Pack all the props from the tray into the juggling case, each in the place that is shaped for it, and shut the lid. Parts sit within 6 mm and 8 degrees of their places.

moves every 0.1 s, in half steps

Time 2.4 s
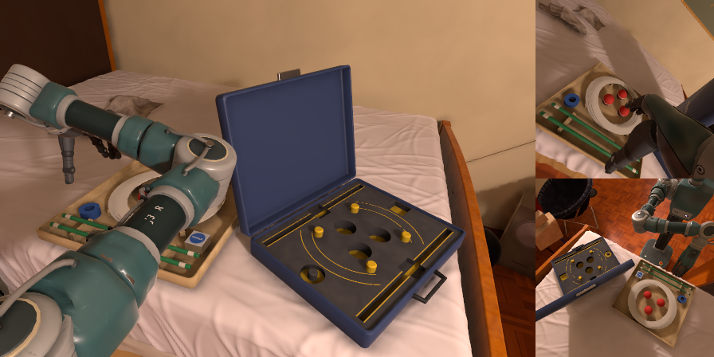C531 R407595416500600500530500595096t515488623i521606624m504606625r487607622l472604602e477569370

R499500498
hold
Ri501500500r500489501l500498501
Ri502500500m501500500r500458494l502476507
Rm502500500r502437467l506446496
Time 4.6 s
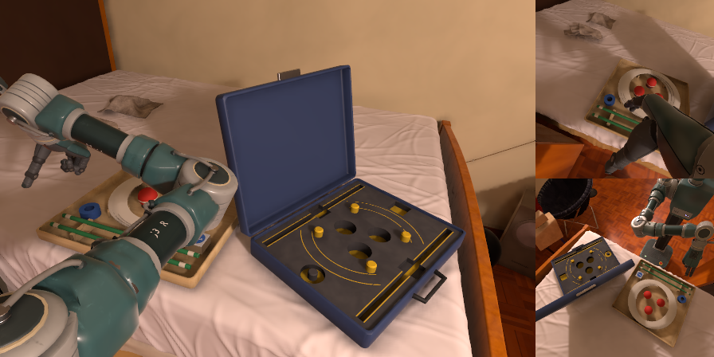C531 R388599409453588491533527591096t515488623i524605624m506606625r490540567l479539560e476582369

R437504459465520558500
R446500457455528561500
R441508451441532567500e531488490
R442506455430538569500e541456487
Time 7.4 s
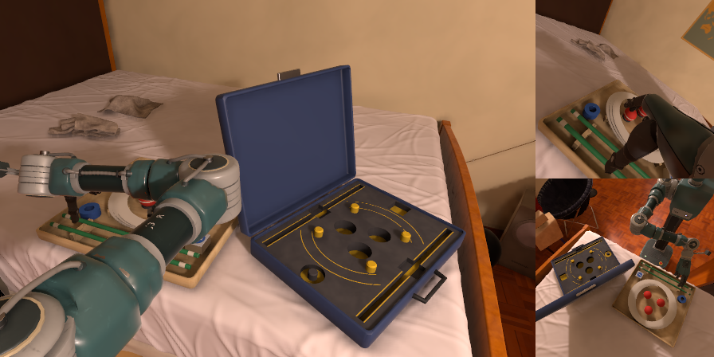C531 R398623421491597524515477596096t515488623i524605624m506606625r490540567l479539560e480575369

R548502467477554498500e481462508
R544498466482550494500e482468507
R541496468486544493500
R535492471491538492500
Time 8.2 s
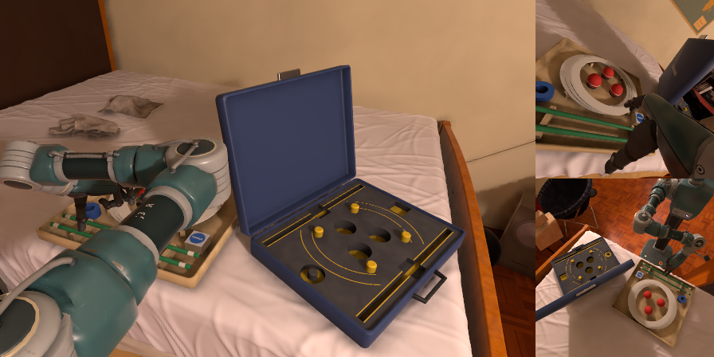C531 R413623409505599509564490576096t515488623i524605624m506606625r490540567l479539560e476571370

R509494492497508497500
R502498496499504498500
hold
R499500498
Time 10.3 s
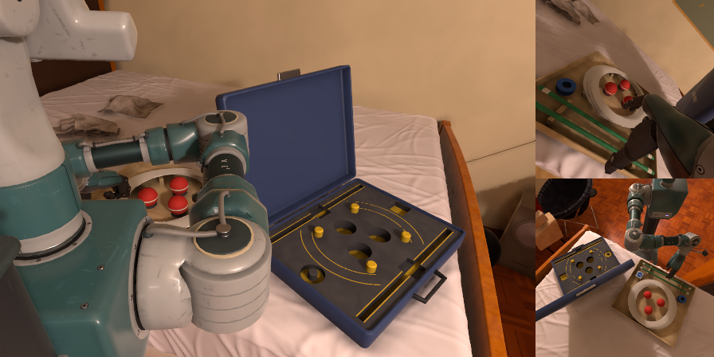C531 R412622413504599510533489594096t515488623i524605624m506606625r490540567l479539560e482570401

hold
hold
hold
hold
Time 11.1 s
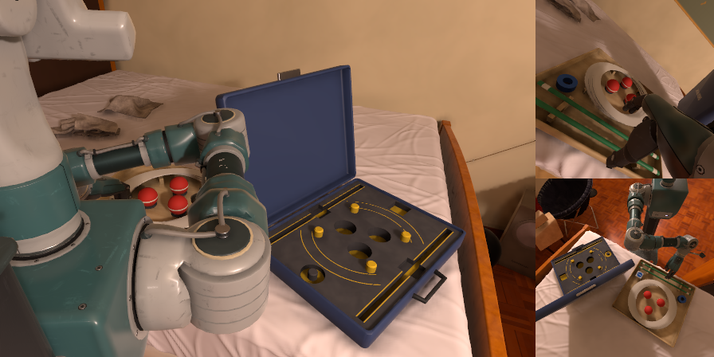C531 R412629413504599510533490594085t515496624i524594625m506598625r490540567l479539560e482570401

R497562500t500511500i500488500m500488500e486498499
R497544500t500512500i500487500m500488500
R500532497t500514500i500488500m500488500
R500522497t500512500i500488500m500488500
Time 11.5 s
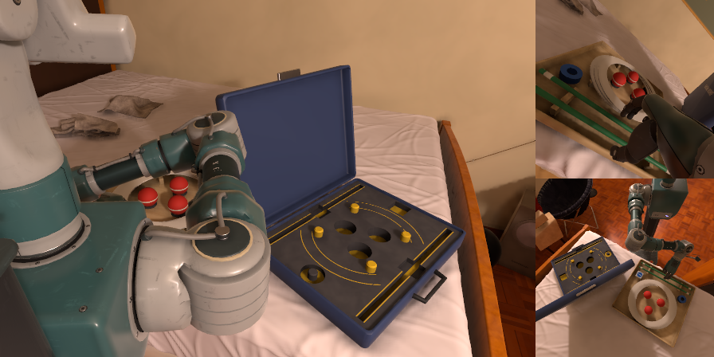C531 R412639413504599510533490594053t515511624i524577625m506582625r490540567l479539560e480572401

R502512499t500510500i500488500m500488500
Rt500509500i500495500m500488500
Rt500510500i500495500m501493500
Rt500508500i500497500m500495500
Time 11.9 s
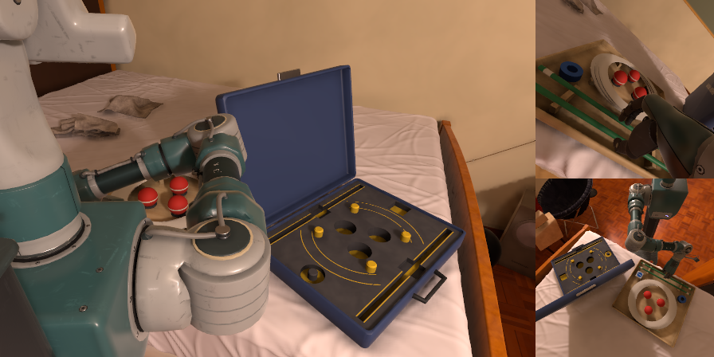C531 R412641413504599510533490594029t515524625i524567625m506568625r490540567l479539560e480573401

Rt500504500i500497500m500496500
Rt500503499i500497499m500497499r500500499
R497498497t501513496i499492498m500493497r500500497l500501498
Rt500503500i500499500m500498500r500500499l500501500
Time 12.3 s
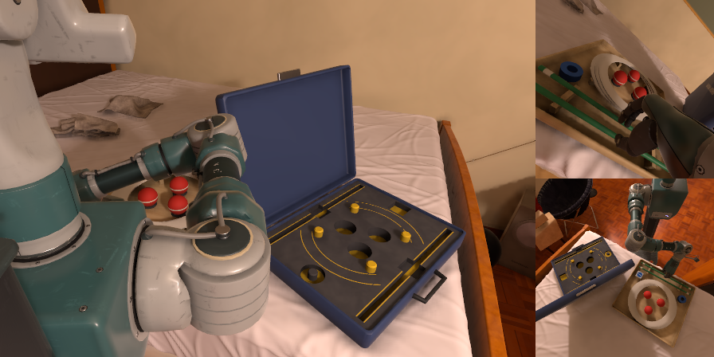C531 R412641413504599510533490594015t515532623i523562624m506563624r490540565l479539559e480573401

Rt501508498i499497499m500496499r500501498l500500499
Rt499494502i501504501m500503502r500500501l500500501
Rm500503501
Rl500500501
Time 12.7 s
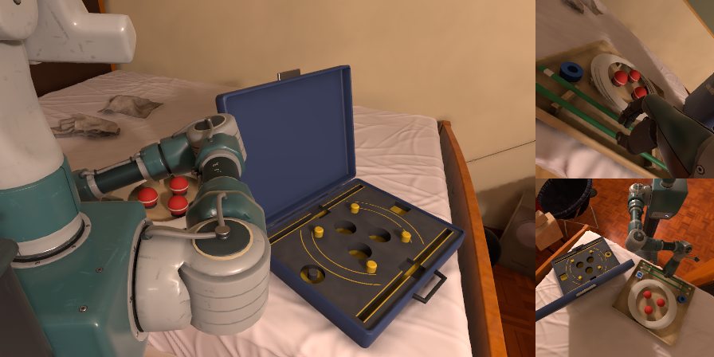C531 R412641413504599510533490594016t515532624i524563625m506563625r490540565l479539559e480573401

R499508498500502500500
R500522497
R500534497
R500536497
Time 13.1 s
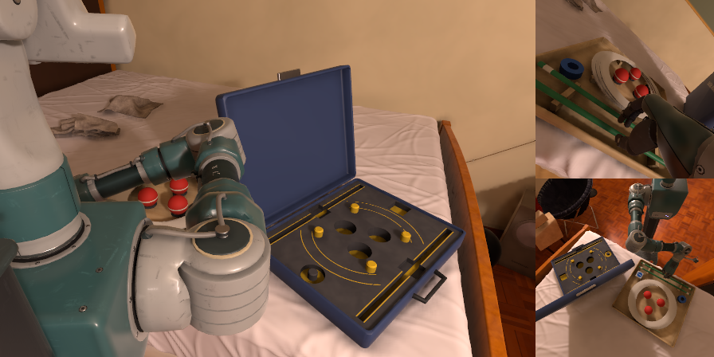C531 R412644413504599509534490593019t515530624i524564625m506564625r490540566l478539560e479575401

R500532497501500502500
R500524497
R500516500
hold
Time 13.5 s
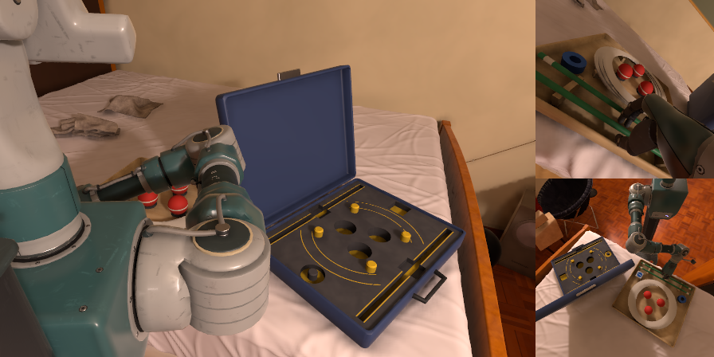C531 R412650413503599510534490593019t515530624i524564625m506564625r490540566l478539560e479579400

hold
hold
Rt500505500i500495500m500495500
hold
Rt500505500i499495500m500495500
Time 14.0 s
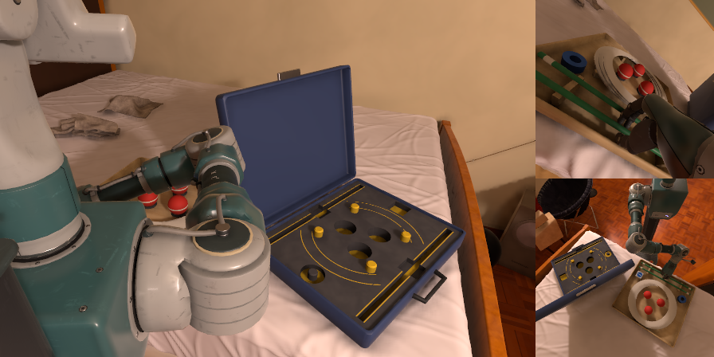C531 R412650413503599510534490593012t515533625i524560625m506560625r490540566l478539560e479579400

Rt500505500i499495500m500495500
Rt500500499i500495500m500495500
Rt500503499i500499499m500499499
Rt501508497i499498498m500498498r500500499l501500498
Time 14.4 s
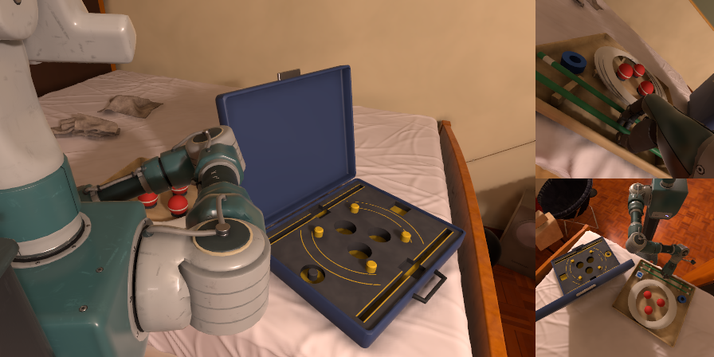C531 R412650413503599510534490593009t515534624i524557626m506558626r490540566l478539560e479579400

Rt501513496i499496498m500496497r500500497
Rl501500497
Rr500500497
Rt501510497i499495498m499495498r500500497l501500498
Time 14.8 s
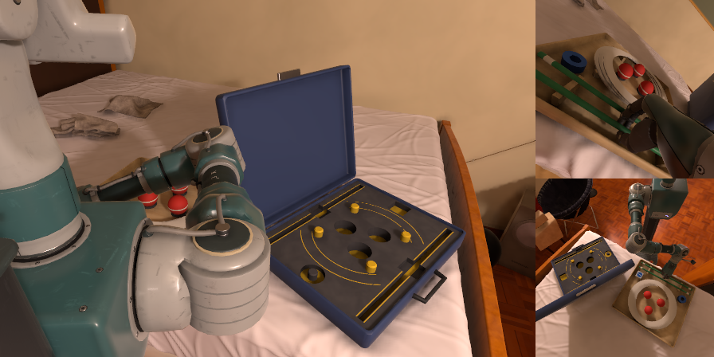C531 R412650413503599510534490593007t515536624i524558625m507558625r490540563l479539557e479579400

Rr500500497l500500498
Rr500500497l500500498
R500490497
R505472496r500501497l500501498e504478502
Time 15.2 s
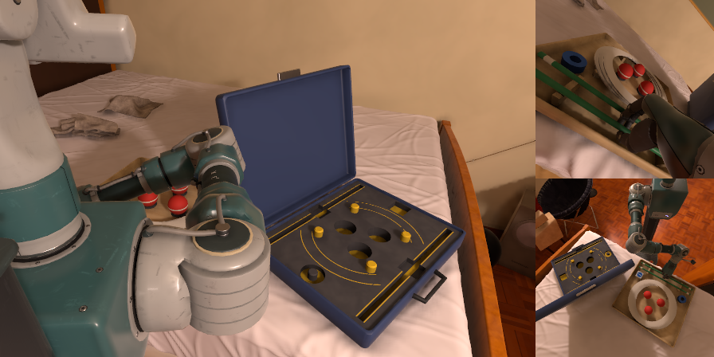C531 R412649413503599510534490593007t515536624i524558625m506558625r490540559l479539554e479579400

R523456494496494501500
R552450488487484503500
R582452483480478504500r500501499l500501498
R601450481478474505500
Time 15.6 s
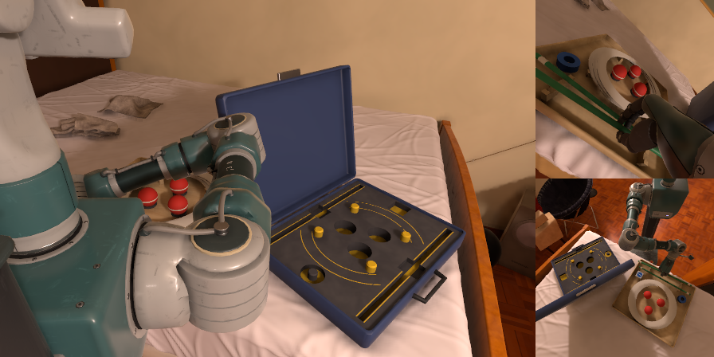C531 R421640411501600502526497597007t515536624i524558625m506558625r490541557l478541552e493571402

R607454478477472504500
R606460477477472501500r499501499e651458468
R606462477479474500500e642460454
R609464477479474500500e639470439
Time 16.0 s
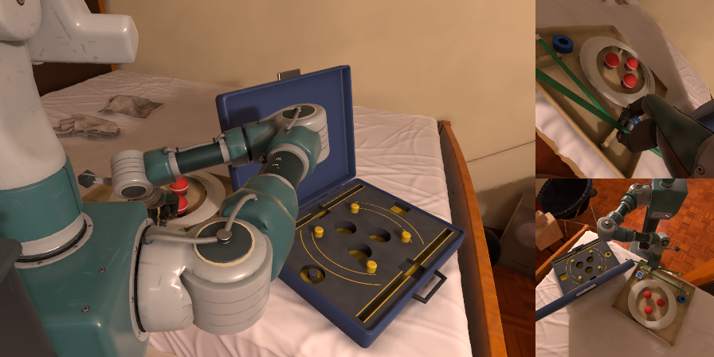C531 R443632406500599487507513599007t515536624i524558625m506558625r490542556l478541551e523564396

R610466479482476500500e643480425
R611472480483476498500e633486412
R611474483486476499500
R611478486489476499500
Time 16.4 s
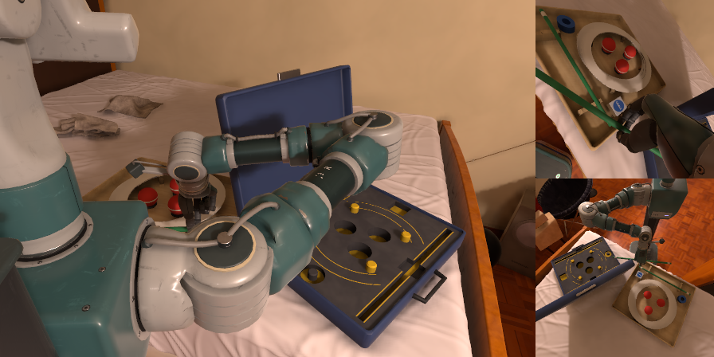C531 R467626401503597476490524597007t515536624i524558625m506558625r490542556l478541551e550560378

R613484492494478499500
R615488498498478501500
R617494509504478502500
R614502522510480502500
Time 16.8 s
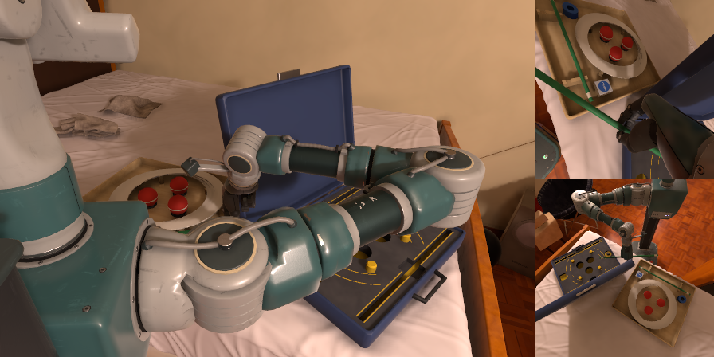C531 R490623401506597475475525593007t515536624i524558625m506558625r490542556l478541551e569565353

R610510535515482506500
R604516546520482509500
R596522558523480512500
R588526567526480512500
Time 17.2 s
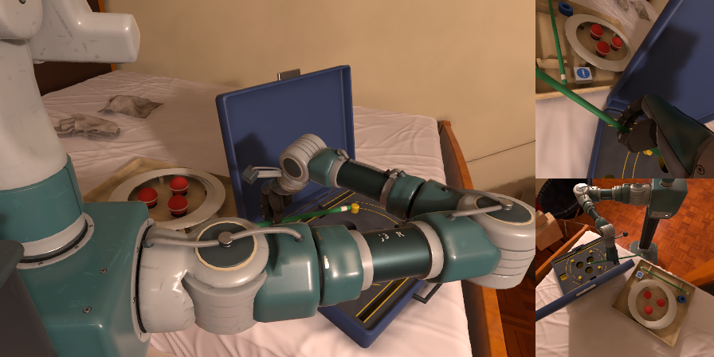C531 R512626410502599488461512591007t515536624i524558625m506558625r490542556l478541551e575570333

R583526577526480512500
R578522581526480512500
R575522583526480512500
R572522586525478511500
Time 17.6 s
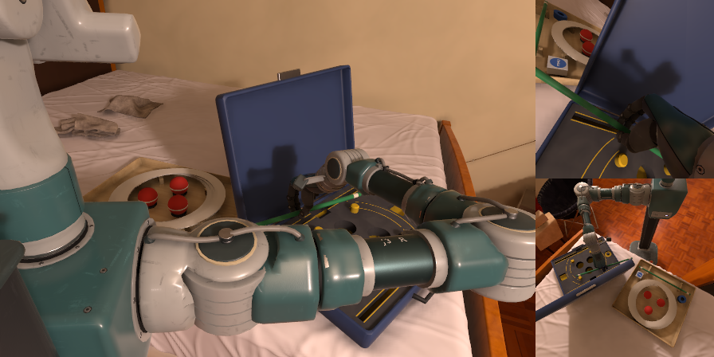C531 R528632428493600505449492585006t515536624i524558625m506558625r490542556l478541551e576571331

R569524586523478509500e490500550
R564522582520478509500e486502564
R552522571518482509500e481506565
R538520554514484507500
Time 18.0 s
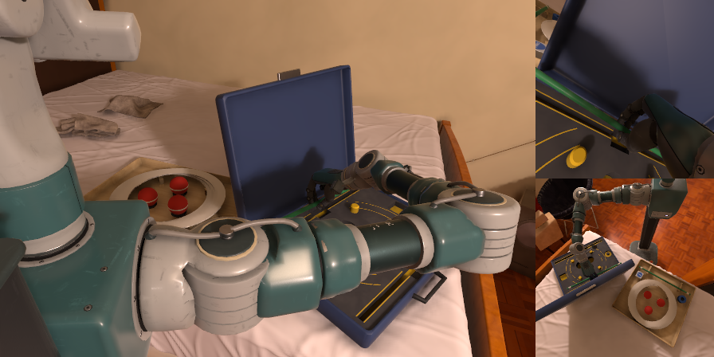C531 R541637445485597517438477575007t515536624i524558625m506558625r490542556l478541551e573571343

R521520532508490504500
R509518511
R502514499
R497506497
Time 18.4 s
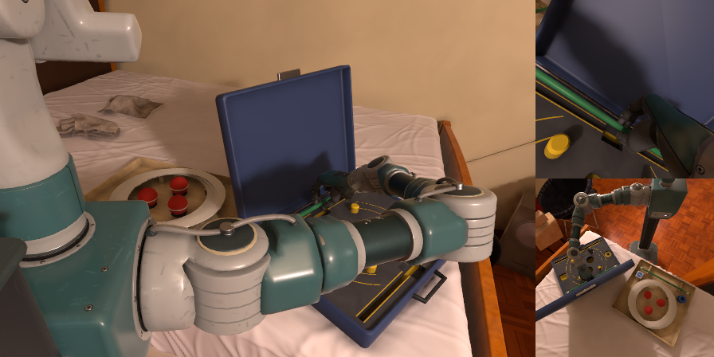C531 R545641449482596519435474572007t515536624i524558625m506558625r490542556l478541551e571573348

hold
R497498497
hold
R497502497
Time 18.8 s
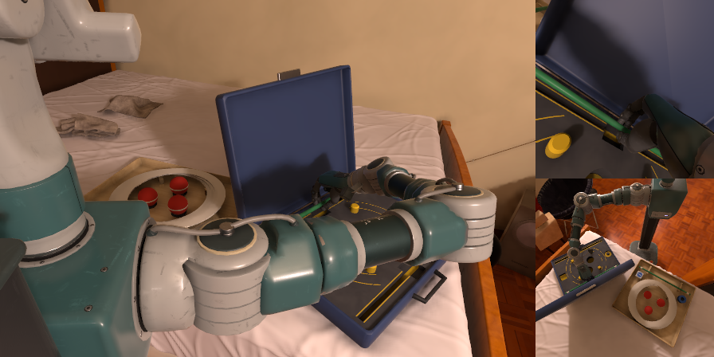C531 R545641449482596519435474572007t515536624i524558625m506558625r490542556l478541551e571573348

R495510497502498499500
R493518495
R496518495
R496516495500500497500
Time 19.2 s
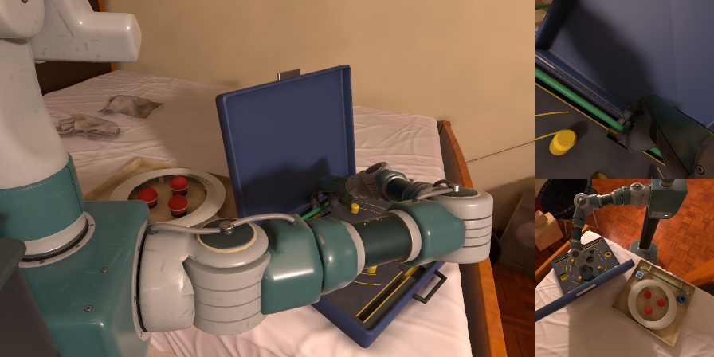C531 R544645449483596520435474571007t515536624i524558625m506558625r490542556l478541551e571574348

R497514497
R499512498
R503506500e497514503
R503502500e498516501
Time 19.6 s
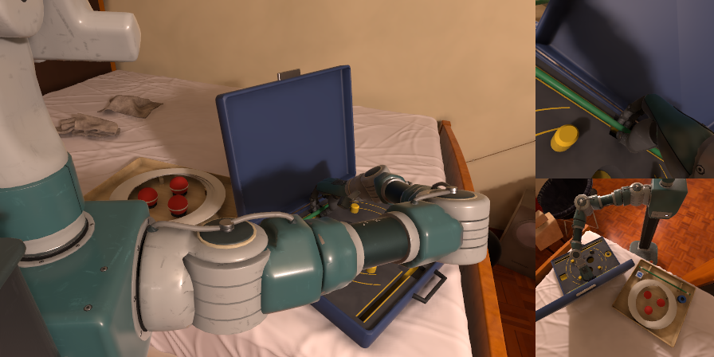C531 R544647449484597520434474571006t515536624i524558625m506558625r490542556l478541551e570576349

R500502497
R497502497t500509497m500494497r500501500
R496504498
hold
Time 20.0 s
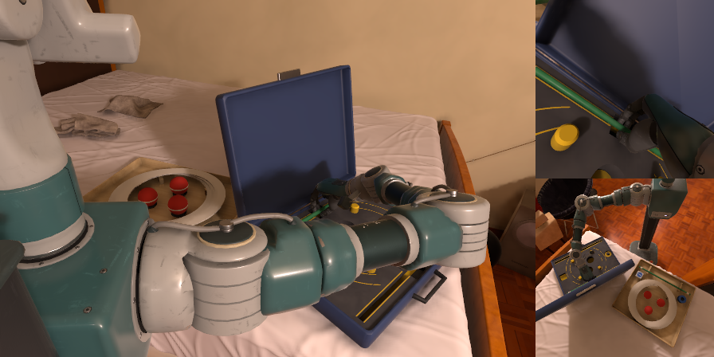C531 R545647449484597520434474571006t515537624i524558625m506558625r490543556l478541551e570577348

hold
R497502497t500504499i499497499m500497499
R497498497t500500501i500499500m500500501
R497496497t500499500i500501500m500501500
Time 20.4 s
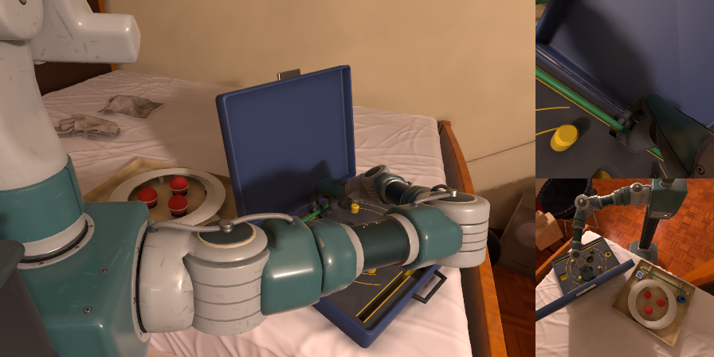C531 R544647449484597520434474571008t515536624i524559625m506559626r490543556l478541551e570577348

R497492497t500498500i500502500m500501500
R496476495t500497500i500502500m500502499
R492458491t500498500
R477448472496506495500
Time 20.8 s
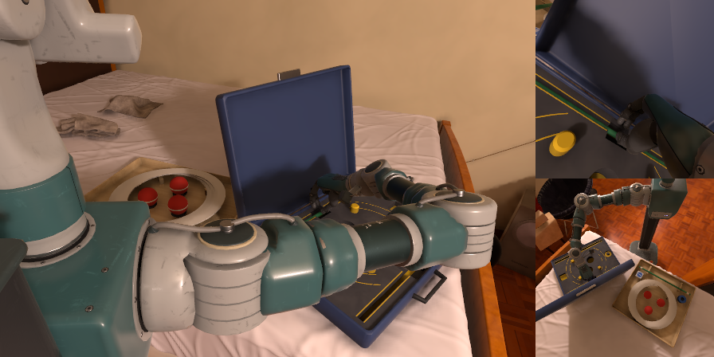C531 R544642448484597520435475571012t515534624i524561625m506561625r490543556l478541551e571575347

R459450451488514492500t500499500m500501500r500498503l500500502
R444450432483520489500t500498500i500501500r500497504l500499503
R436450420481524487500r500499506l501498506
R429454416480526485500r500500504
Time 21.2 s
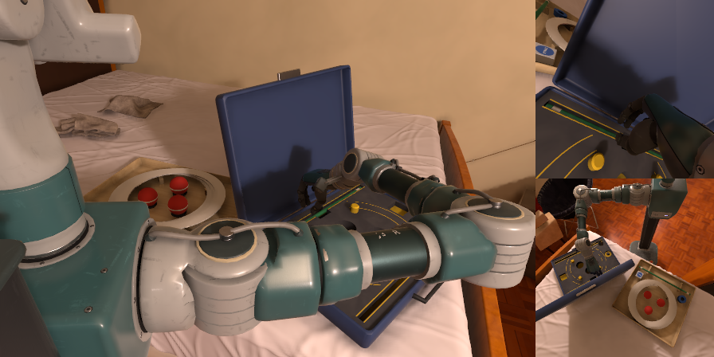C531 R533632434494599510444488582015t515532624i524562625m506562625r490540562l478540556e575571335

R424458415478526487500r500500502l500500503
R421460420477526488500r500500502l500500502
R419460425477526488500r500500502
R414462428478528490500r500500502
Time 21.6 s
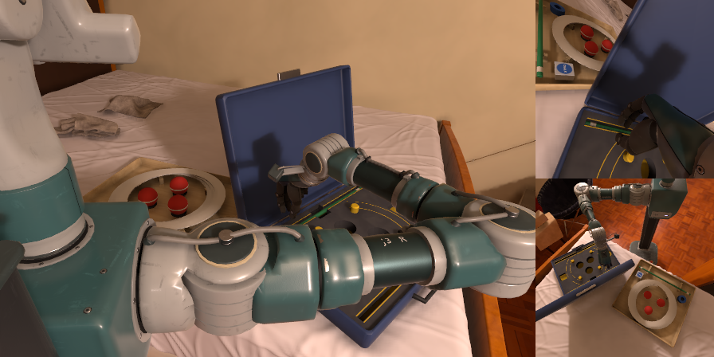C531 R519625419502600497457504590015t515532624i524562625m506562625r490540564l478539558e576570331

R408462434478528492500r500500502l501500501
R402466442479526494500
R395472449481526495500e472478588
R390478459485524497500e458468603
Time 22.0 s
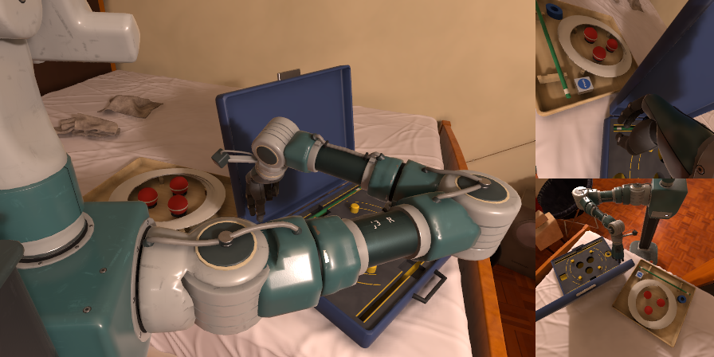C531 R497618406505598482478519596015t515532624i524562625m506562625r490540566l479539559e572567344

R387484467490524498500
R384492482497524500500
R380498496501524502500
R378504510507522502500
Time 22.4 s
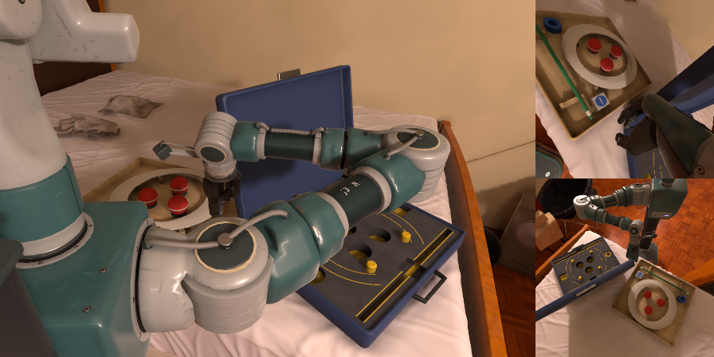C531 R474616404502598480494520598015t515532624i524562625m506562625r490540566l479539559e559562368

R379512520511520501500
R383520528518520500500e382496599
R385528531521520500500e372502586
R388532534526520499500
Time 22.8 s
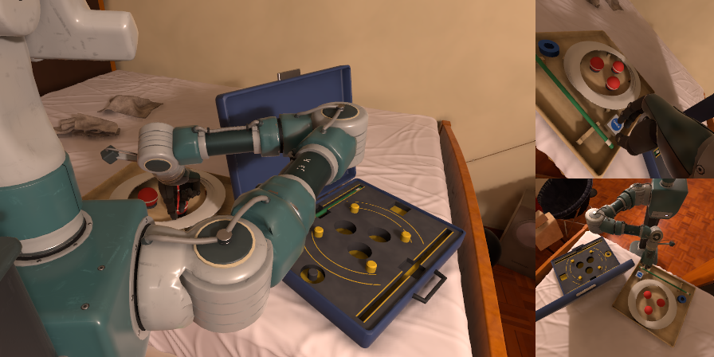C531 R450621411500600492508508599015t515532624i524562625m506562625r490540566l479539559e534560390

R392536536526520499500
R395542533526522497500
R396546532527522495500e355530535
R398548528529522494500e355532522
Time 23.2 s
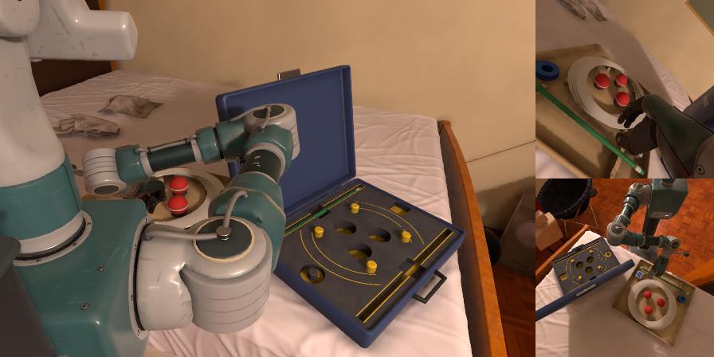C531 R429630419503599510523489597015t515532624i524562625m506562625r490540566l479539559e506566401

R406546524526522494500
R428542513520518496500
R451538507515512496500
R476530502509506498500
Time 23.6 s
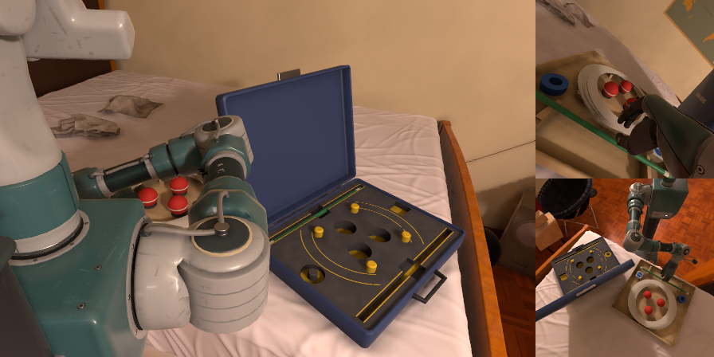C531 R416638422508597522533476591015t515532624i524562625m506562625r490540566l479539559e483573401

R492524499
R500514500
hold
hold
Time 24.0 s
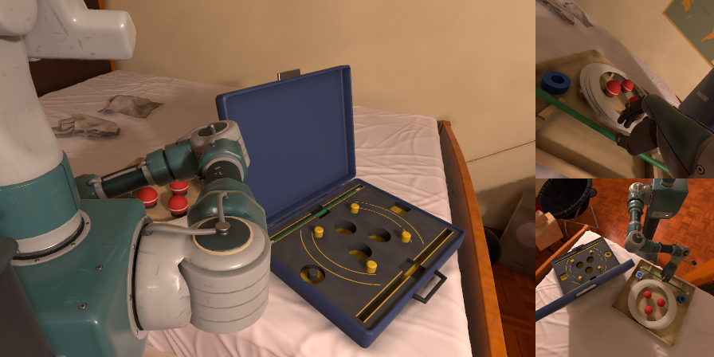C531 R415641423508597523533476591015t515532624i524562625m506562625r490540566l479539559e481576401

hold
R499514496t500498500i500502500m500502500e497502500
R499528496
R500538497m500502500
R502536496
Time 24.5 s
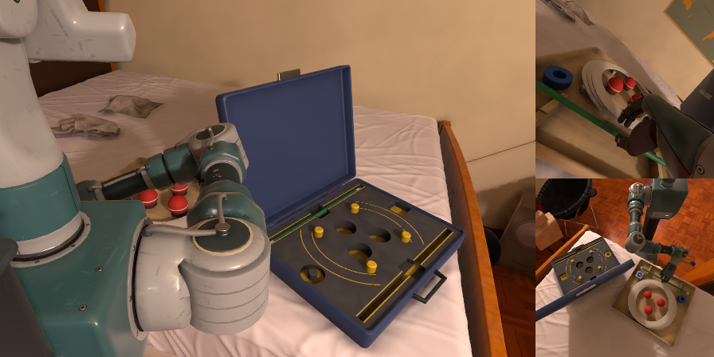C531 R415645422508597523533476591019t515530624i524564625m506564625r490540566l479539559e480578401

R502528496
R500520497
hold
R499504498
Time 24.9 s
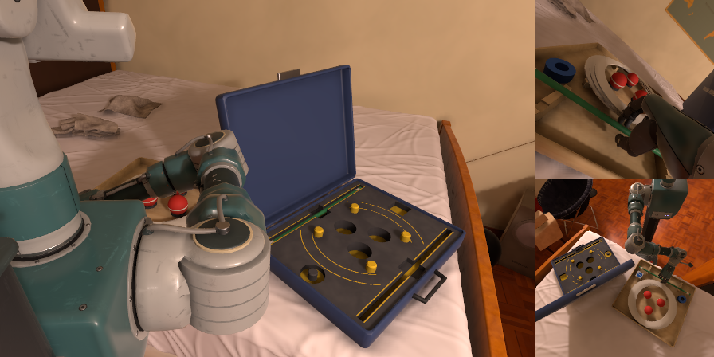C531 R416650422508597523533476591019t515530624i524564625m506564625r490540566l479539559e480581400

hold
hold
Rt500504500i500495500m500495500
hold
Rt500504500i500495500m500495500
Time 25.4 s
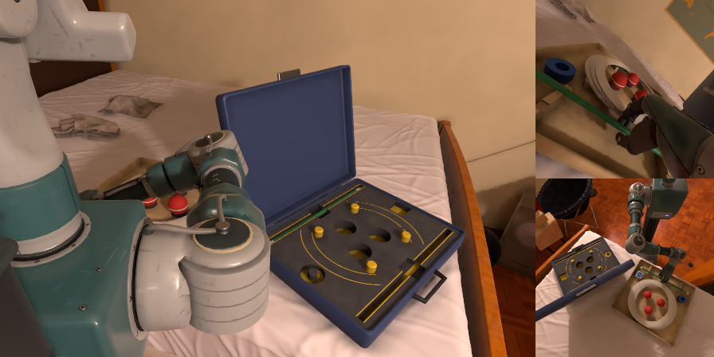C531 R415650422508597523533476591012t515533624i524560626m506560625r490540566l479539559e480581400

Rt500503500i500495500m500495500
Rt500503500i500498500m500499500
Rt500503501i499500500m500501500
Rt500502499i499497499m500497499
Rt501506498i499494498m499494498r500500498l500500499
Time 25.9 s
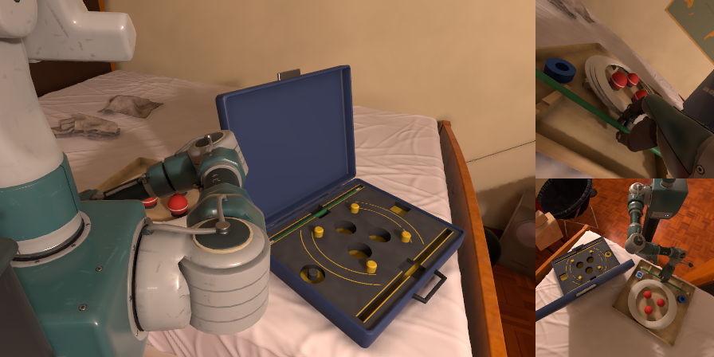C531 R416650422508597523533476591008t515535624i524559626m507559626r490540566l479539559e480581400

Rt501510496i499491497m499492497r500500497l500500497
Ri499493498r500500497
Rr500500497l501500497
R500488497r500500497
R505470496t501509497r500500497l501501498
